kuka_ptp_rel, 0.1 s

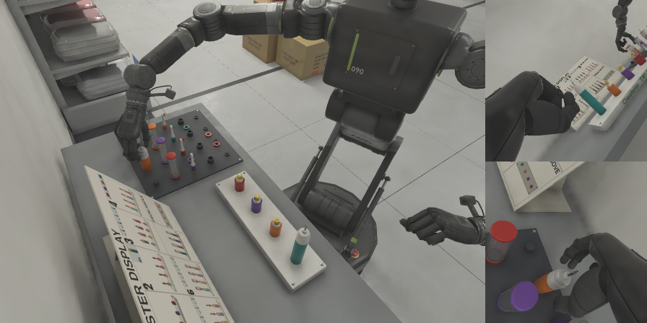R joints 75 68 -85 69 106 -42 -29, 547 -488 82, 0 0 -100, 94 34 0, 48, tips 15 15 124, 24 78 125, 6 78 125, -10 40 66, -21 39 59. L joints 13 82 -50 111 29 38 19, 387 249 118, 55 -57 -61, -25 59 -77, 0, tips 35 -65 102, 21 -42 64, 6 -40 64, -10 -38 59, -22 -37 55. Torso joints 277. Base. Camera 916 159 741, -57 -40 -72, -59 80 2

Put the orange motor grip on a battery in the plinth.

R: PTP_REL {A1 0.21, A2 0.00, A3 -0.53, A4 0.07, A5 0.21, A6 0.29, A7 -0.02}
R: GRIP(48.1)
